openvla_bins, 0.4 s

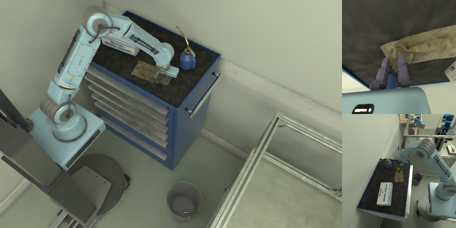R -43 -198 1408, -5 38 92, -94 -33 8, 20. Base. Camera 2095, 2 -53 -85

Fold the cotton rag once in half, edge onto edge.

90 114 81 97 139 165 89 128 128 128
